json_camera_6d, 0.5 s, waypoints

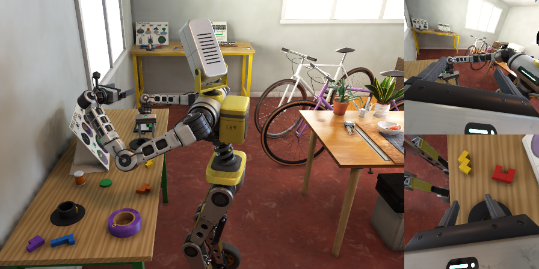R -307 8 1876, 8 99 -14, -99 6 -13, 60. L -354 -206 1505, 48 -33 81, 88 24 -42, 110. Base. Camera 951, 0 -89 -45
{"right": {"position": [-0.307, 0.008, 1.876], "rotation": [0.123, -0.148, -0.981, -0.989, 0.063, -0.134], "gripper": 0.060}, "left": {"position": [-0.354, -0.206, 1.505], "rotation": [0.052, -0.913, -0.405, 0.877, 0.236, -0.419], "gripper": 0.110}, "base": [0.000, 0.000, 0.000]}

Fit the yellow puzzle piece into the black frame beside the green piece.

{"right": {"position": [-0.306, 0.053, 1.796], "rotation": [0.530, -0.227, -0.817, -0.762, 0.294, -0.577], "gripper": 0.060}, "left": {"position": [-0.354, -0.206, 1.505], "rotation": [0.052, -0.913, -0.405, 0.877, 0.236, -0.419], "gripper": 0.110}, "base": [0.000, 0.000, 0.000]}
